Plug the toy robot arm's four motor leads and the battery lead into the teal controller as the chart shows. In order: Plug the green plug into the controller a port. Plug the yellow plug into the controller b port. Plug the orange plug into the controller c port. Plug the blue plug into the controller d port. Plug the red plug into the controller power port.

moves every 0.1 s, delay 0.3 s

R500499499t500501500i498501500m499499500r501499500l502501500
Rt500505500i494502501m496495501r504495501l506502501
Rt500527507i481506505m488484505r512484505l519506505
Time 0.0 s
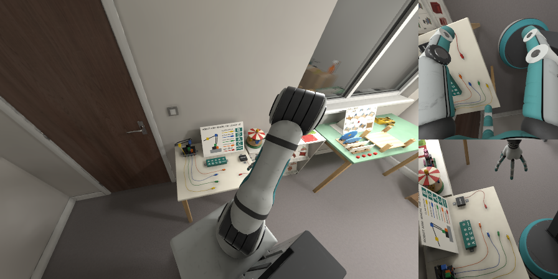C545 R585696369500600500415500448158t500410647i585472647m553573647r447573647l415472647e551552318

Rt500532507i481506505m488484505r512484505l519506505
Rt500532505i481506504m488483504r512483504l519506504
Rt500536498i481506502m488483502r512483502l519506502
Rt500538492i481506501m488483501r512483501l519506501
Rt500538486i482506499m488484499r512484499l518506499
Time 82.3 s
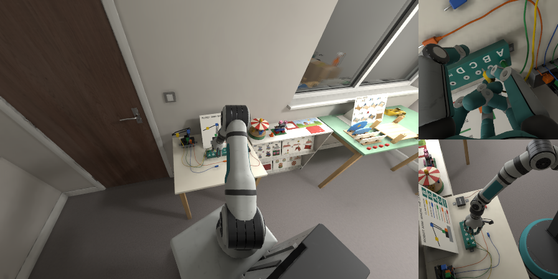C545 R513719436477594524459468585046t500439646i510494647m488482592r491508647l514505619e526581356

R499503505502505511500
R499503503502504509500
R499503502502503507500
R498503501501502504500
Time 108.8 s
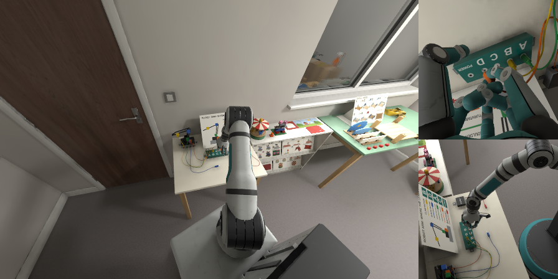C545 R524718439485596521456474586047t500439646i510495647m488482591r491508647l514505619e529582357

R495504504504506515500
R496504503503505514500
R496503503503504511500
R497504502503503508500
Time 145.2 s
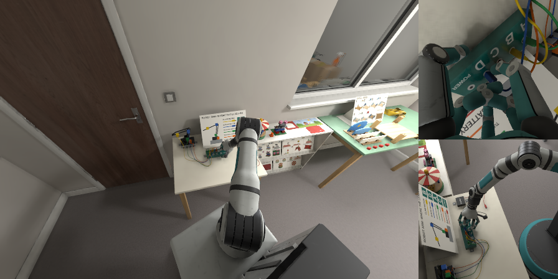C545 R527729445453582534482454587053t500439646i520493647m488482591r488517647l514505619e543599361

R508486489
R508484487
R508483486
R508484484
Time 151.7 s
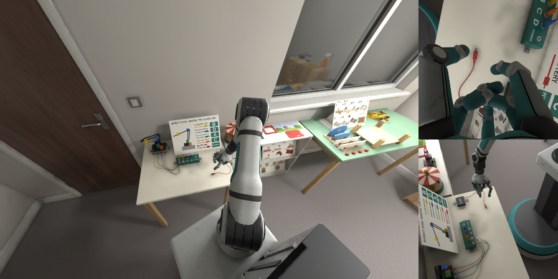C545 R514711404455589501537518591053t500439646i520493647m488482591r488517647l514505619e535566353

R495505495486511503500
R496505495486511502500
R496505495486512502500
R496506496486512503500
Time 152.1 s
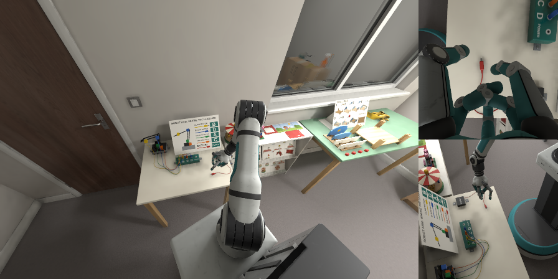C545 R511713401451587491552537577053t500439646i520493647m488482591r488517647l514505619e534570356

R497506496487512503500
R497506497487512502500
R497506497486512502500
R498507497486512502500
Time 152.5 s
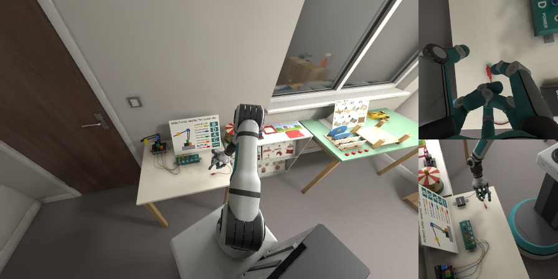C545 R509716399446582482562554557053t500439646i520493647m488482591r488517647l514505619e535576359

R499508497486512502500
R499508498487512503500
R498509498487512503500
R498509498486512502500
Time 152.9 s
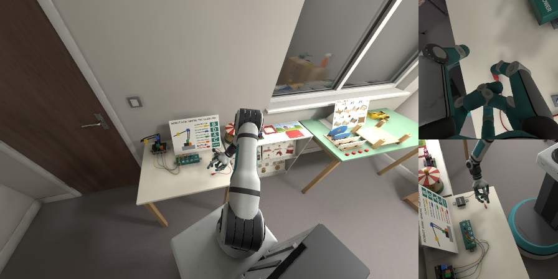C545 R508719398440576475569565531053t500439646i520493647m488482591r488517647l514505619e537583362

R499508498486512502500
R499508497487512502500
R499509497487512503500
R500509498486512503500
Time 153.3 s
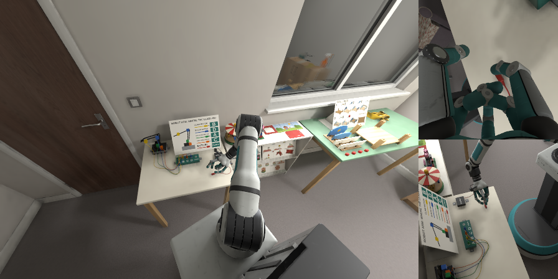C545 R507723398432568472570571504053t500439646i520493647m488482591r488517647l514505619e540591365

R500509499486511502500
R500508499487511502500
R500508499489510502500
R500507499494506501500
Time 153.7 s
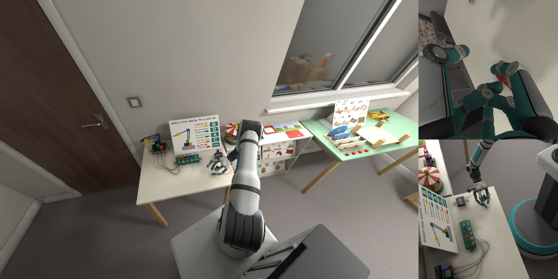C545 R507727397425559471566571475053t500439646i520493647m488482591r488517647l514505619e543600366

R500506499
R500505499
R500505499
R501503500
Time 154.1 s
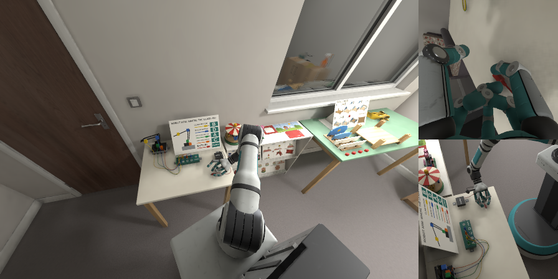C545 R506730397420554472560568459053t500439646i520493647m488482591r488517647l514505619e545607367

R501502500
R500502499
hold
R499500499
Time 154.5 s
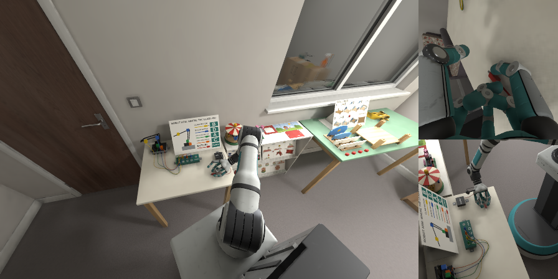C545 R507732397420554472561568459053t500439646i520493647m488482591r488517647l514505619e545609367

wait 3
R501499498
R501500498
hold
hold
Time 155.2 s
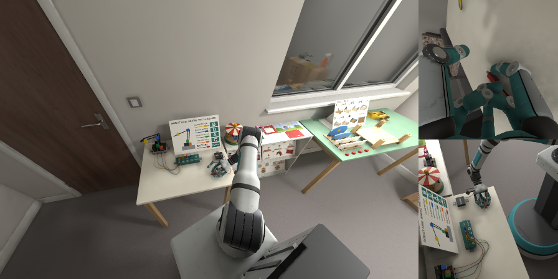C545 R507733397420554472561568459053t500439646i520493647m488482591r488517647l514505619e545610367

R500499498
hold
R500499499
hold
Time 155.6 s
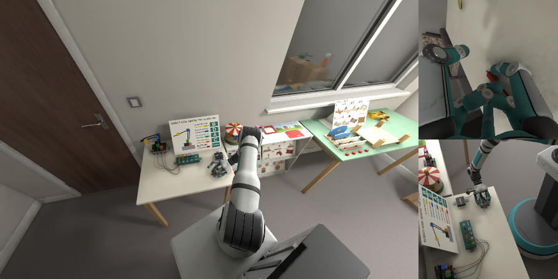C545 R507734397420554472561568459053t500439646i520493647m488482591r488517647l514505619e545610367

Ri496502500r503497500
hold
hold
Rr501498500
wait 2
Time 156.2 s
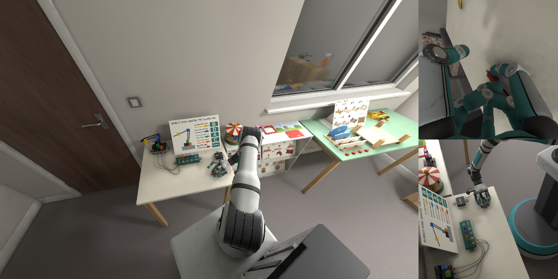C545 R507734397420554472561568459051t500439646i517494647m488482591r490515647l514505619e545610367

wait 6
R499500499
hold
R500500499
R500500500
R500500499
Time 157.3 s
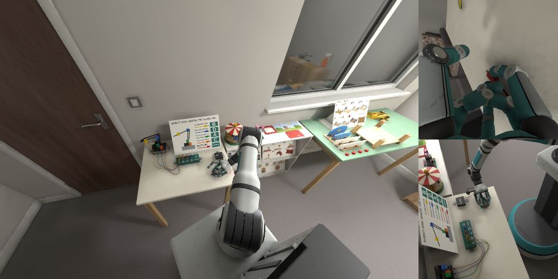C545 R507734397420554472561568459050t500439646i516495647m488482591r491513647l514505619e545610367

R500500499
R500500499
R500500499
R500500499
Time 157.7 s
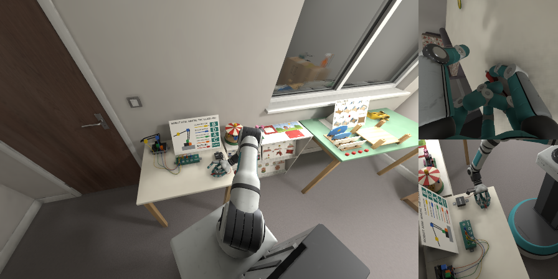C545 R507734397420554472561568459050t500439646i516495647m488482591r491513647l514505619e545611367

R500500499
R500500499
hold
R500500499r501501499
Ri500502499r501502499
R499501499
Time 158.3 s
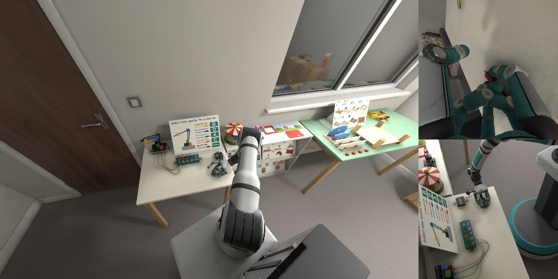C545 R507735397420554472561568459049t500439646i515494647m488482591r490512647l514505619e545611367

Ri501503500r501503501
Ri503503501r502504502
hold
R500499499
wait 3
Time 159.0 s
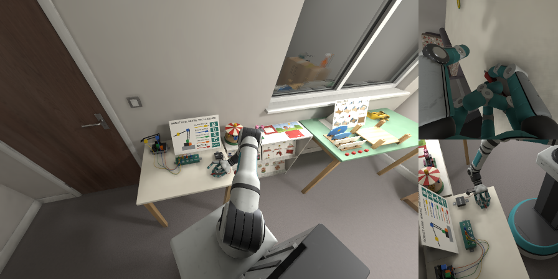C545 R507735397420554472560568459049t500439646i514495646m488482591r491512646l514505619e545611368

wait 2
R500500498i492502499r505493498
Rr505493499
hold
Ri496503499r504497499
Ri496504498
hold
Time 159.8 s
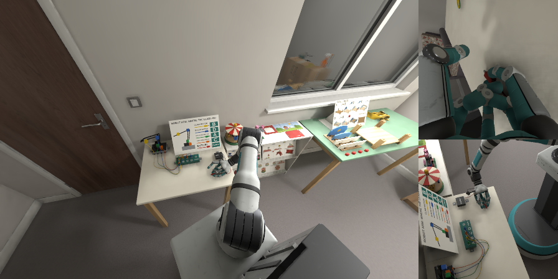C545 R507735397420554472561568459047t500439646i512495647m488482591r492510647l514505619e545611368

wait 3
Ri485506491r511487490
Ri484506490
hold
Ri487508491r512490491
hold
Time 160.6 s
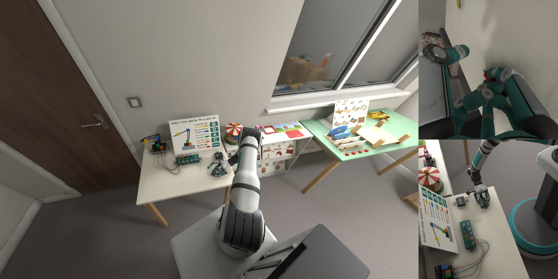C545 R507735397420554472561568459047t500439646i511495647m488482591r492508647l514505619e545611367

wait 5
R499497499
R499496499
R500495499
R500494500
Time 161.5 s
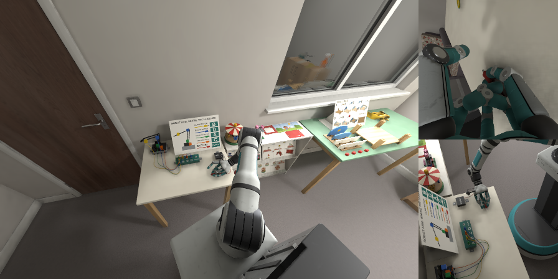C545 R507735397420554472561568459046t500439646i510494647m488482591r491507647l514505619e545611367

R500493500
R499493500502499500500
R498493501504497499500
R497492502506494498500
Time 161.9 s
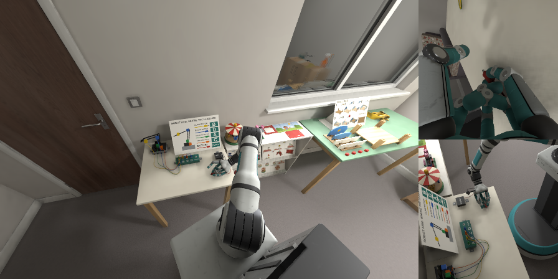C545 R507733397421554473561568459046t500439646i510494647m488482591r491507647l514505619e545610367

R497491502508493498500
R497490503509492498500
R496489505511491497500
R494490506512490497500
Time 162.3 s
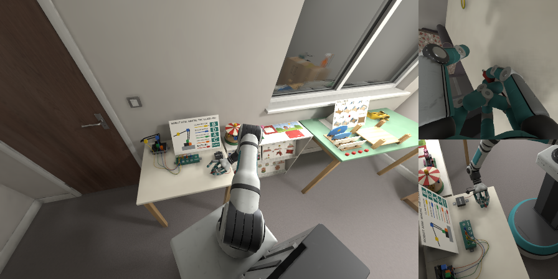C545 R506730398423557472563570466046t500439646i510494647m488482591r491507647l514505619e544606367

R493491506512490497500
R493492506512490496500
R492492507512490496500
R491492508512490497500
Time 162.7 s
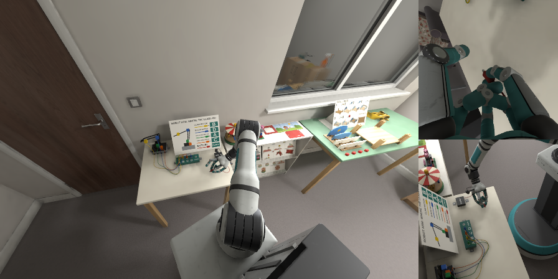C545 R504727400429564472569571486046t500439646i510494647m488482591r491507647l514505619e540599367

R491492509513490497500
R491493509513490496500
R491493509512489496500
R491493509512489497500
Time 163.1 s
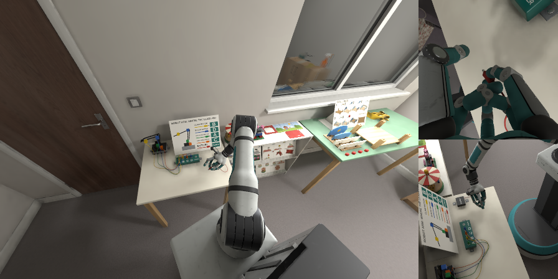C545 R501724404436573474573568510046t500439646i510494647m488482591r491507647l514505619e534592366

R490494510512490497500
R490495510513490497500
R490495510513490497500
R489496510512490496500
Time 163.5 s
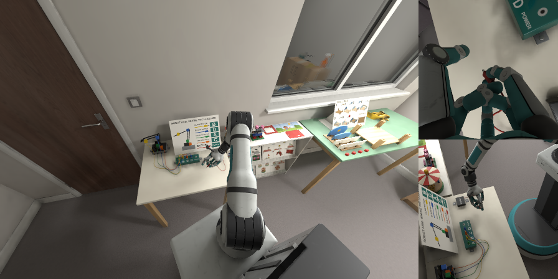C545 R497721408444580479572560535046t500439646i510494647m488482591r491507647l514505619e529587365

R489496511512490496500
R489497510513490497500
R490497510513490497500
R490497509512490497500
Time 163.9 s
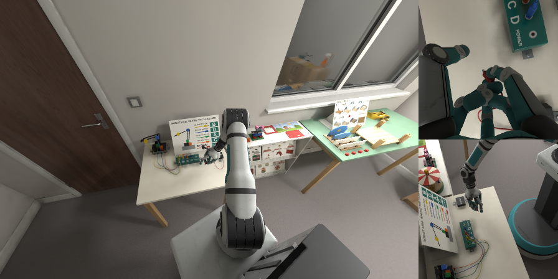C545 R493720413451586486568548556046t500439646i510494647m488482591r491507647l514505619e524583363

R490497509512490497500
R490498509513490496500
R491498508513490496500
R490498508512489497500
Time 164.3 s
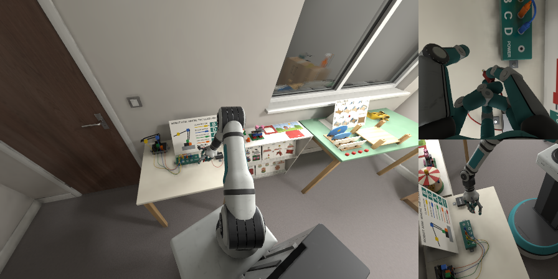C545 R488719418457590496560532574046t500439646i510494647m488482591r491507647l514505619e519580362

R490499508512490497500
R490500507513490497500
R491500507513490497500
R491499507513490497500
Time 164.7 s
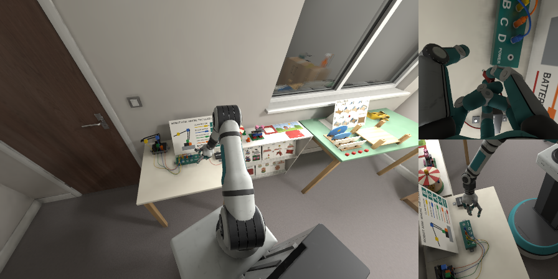C545 R484719423461592506548514587046t500439646i510494647m488482591r491507647l514505619e515578360

R491499506513490497500
R492499505512490496500
R493499506512489496500
R493500505513489497500
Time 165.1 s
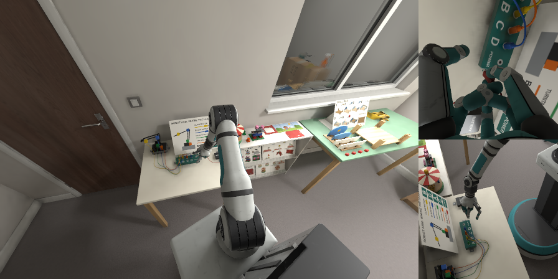C545 R480719427463591518534495594046t500439646i510494647m488482591r491507647l514505619e512577359

R493501504513490497500
R494500503512490497500
R495500503512490497500
R496501503511491497500
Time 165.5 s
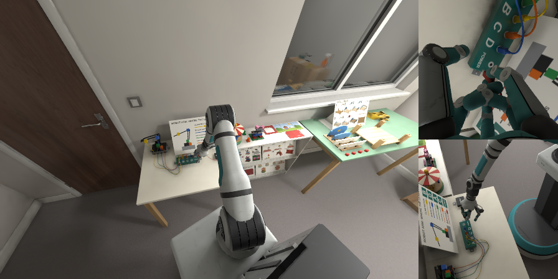C545 R476719430464589530517475595046t500439646i510494647m488482591r491507647l514505619e509577359

R496502503509493498500
R496502502505496499500
R496501501
R498500501
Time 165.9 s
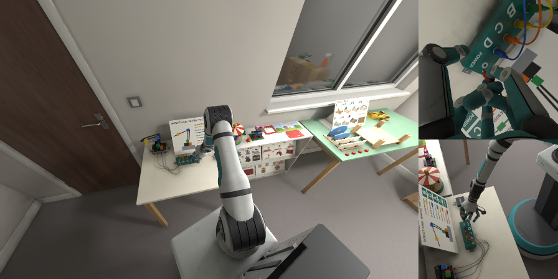C545 R474720431463584539502459591046t500439646i510494647m488482591r491507647l514505619e507578359

hold
hold
hold
hold
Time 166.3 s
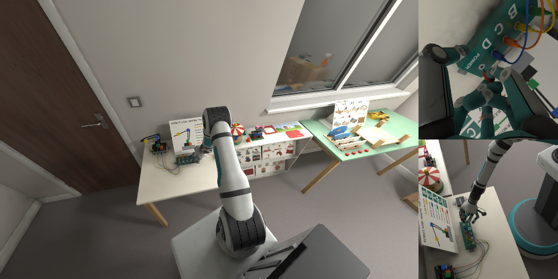C545 R472721432462583542499455589046t500439646i510494647m488482591r491507647l514505619e506579359

R499499500
R498500500
R499501500
R499501500
hold
R500500499
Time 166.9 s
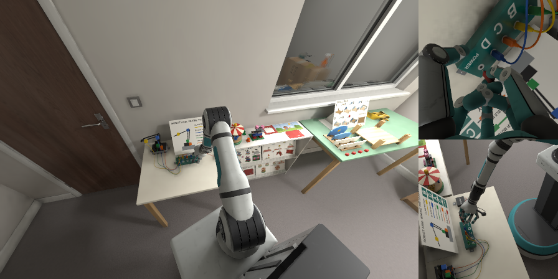C545 R472721433462583542499455589046t500439646i510494647m488482591r491507647l514505619e506579360

R500500499
R500500499
hold
R501500499
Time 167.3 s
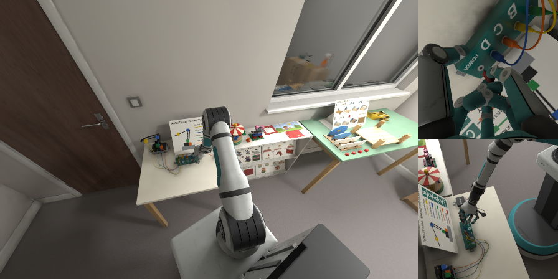C545 R471722433462583542499455589046t500439646i510494647m488482591r491507647l514505619e506580360

hold
hold
R500499500
hold
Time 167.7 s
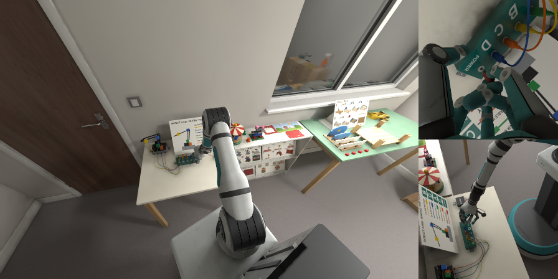C545 R471722433462583542499455589046t500439646i510494647m488482591r491507647l514505619e506580360

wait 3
R501500500
hold
R501501500
hold
R500500500
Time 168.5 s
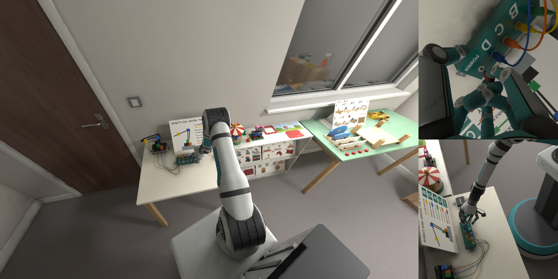C545 R471723433462583542499455589046t500439646i510494647m488482591r491507647l514505619e506580360

hold
R501500499
R501500499
hold
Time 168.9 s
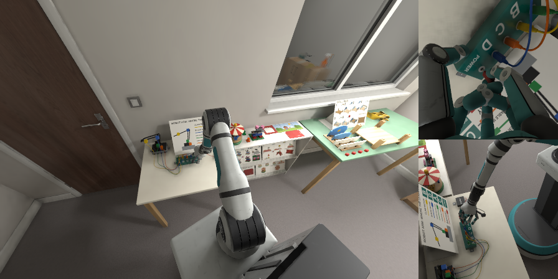C545 R471723433462583542499455589046t500439646i510494647m488482591r491507647l514505619e506581360

R500500500
R500501499
hold
R500501499
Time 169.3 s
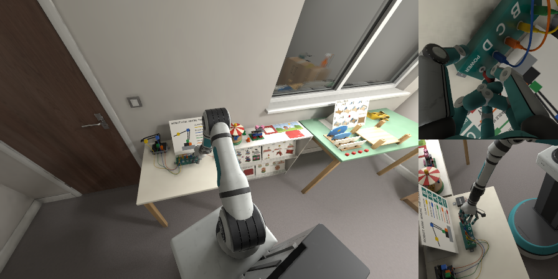C545 R471723433462583542499455589046t500439646i510494647m488482591r491507647l514505619e506581361

hold
hold
R501501499
hold
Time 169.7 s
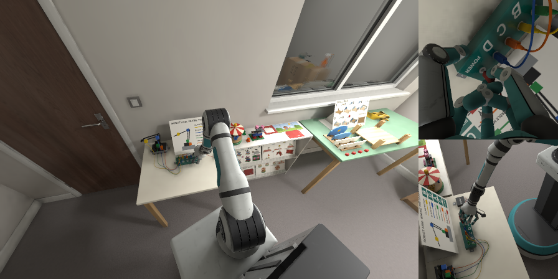C545 R471724433462583542499455589046t500439646i510495647m488482591r491507647l514505619e506582361

R500501500
R500499499
hold
hold
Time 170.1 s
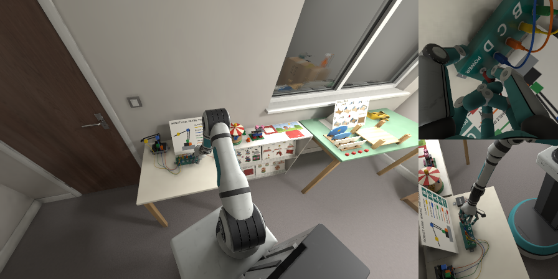C545 R471724433462583542499455589046t500439646i510495647m488482591r491507647l514505619e506582361

hold
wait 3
R500500500
R500501500
hold
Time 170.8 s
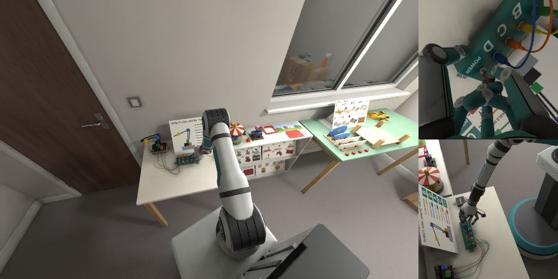C545 R471724433462583542499455589046t500439646i510495647m488482591r491507647l514505619e506582361

R500502499
hold
R501503499
hold
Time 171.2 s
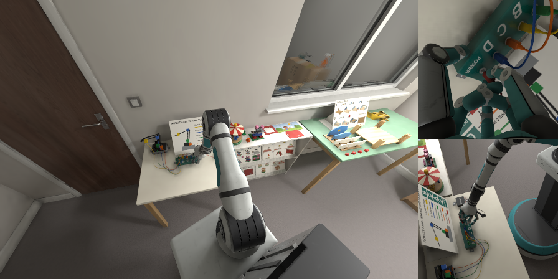C545 R471724434462583542499455589046t500439646i510495647m488482591r491507647l514505619e506582361

R501503499
R501504499
R501504498
R501504498
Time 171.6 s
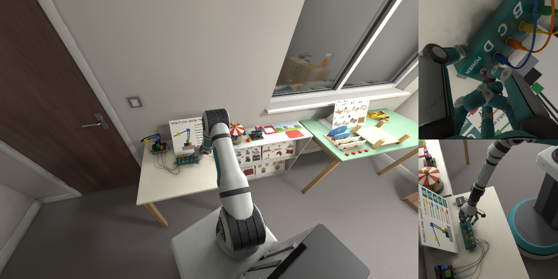C545 R471725434462583542499454589046t500439646i510495647m488482591r492508647l514505619e506583361

hold
R500504499
R500505499
hold
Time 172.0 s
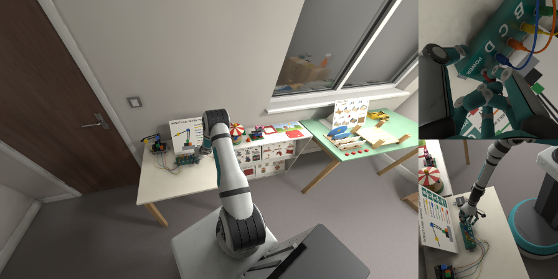C545 R471725434462583542499454589046t500439646i511496647m488482591r492508647l514505619e506583362

R501505498
R501506498
hold
R500504500
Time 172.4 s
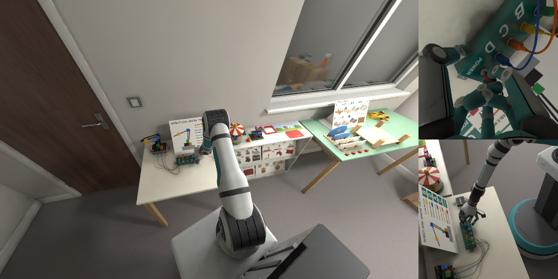C545 R471725434462582542499454589046t500439646i511496647m488482591r492508647l514505619e505583362

hold
R501502499
R501503499
R501504499
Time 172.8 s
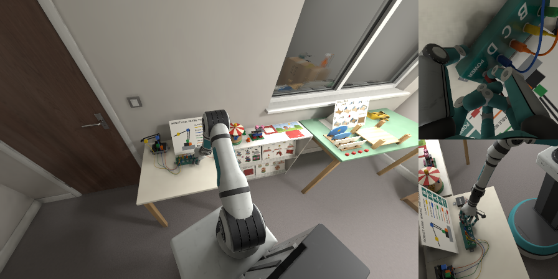C545 R471727433462583542499455589046t500439646i511496647m488482591r492508647l514505619e506584362

hold
hold
hold
hold
hold
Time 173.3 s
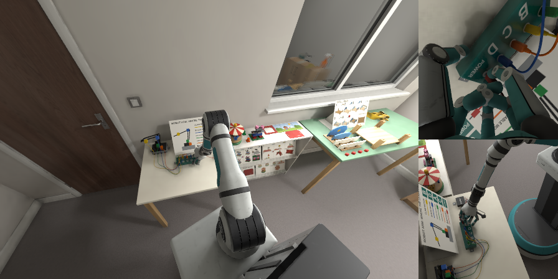C545 R471727434462582542499454589046t500439646i511496647m488482591r492508647l514505619e505585362

hold
Ri487504491r509490491
Ri484505489r511487489
hold
Rr512488490
Ri485506491
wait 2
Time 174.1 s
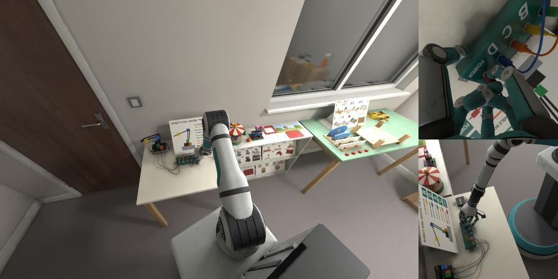C545 R471727434462582542499454589046t500439646i510496646m488482591r492508646l514505619e506585362

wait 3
R501504499
hold
R501505498
hold
R501505499
R501504499
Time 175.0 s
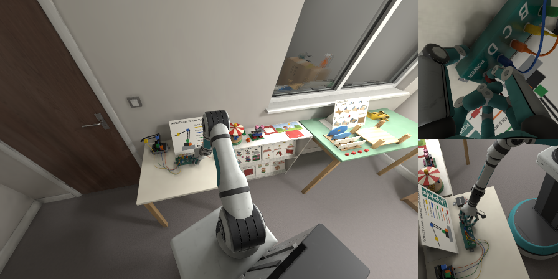C545 R471727434462582542499454589046t500439646i510496646m488482591r492508646l514505619e505585362

R501505499
hold
hold
hold
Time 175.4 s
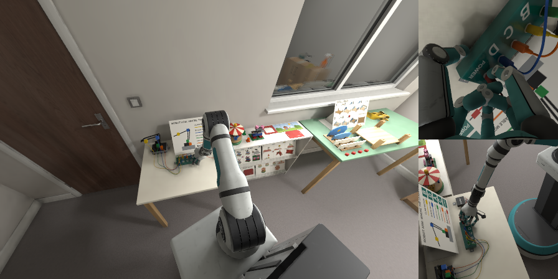C545 R471728434462582542499454589046t500439646i511495646m488482591r492508646l514505619e505585363

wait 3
R501504498
R501503498
R501502499
R501501499
R501500498
R501500499
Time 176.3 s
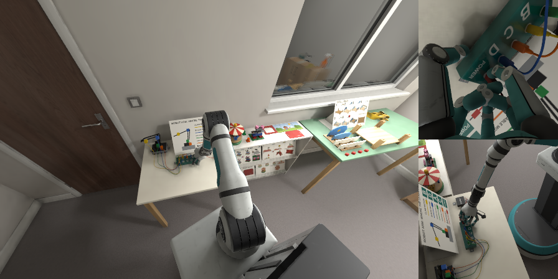C545 R471728434462582542499454589046t500439646i511495646m488482591r492508646l514505619e505585363

R501500499
hold
hold
Ri508497500r495507500
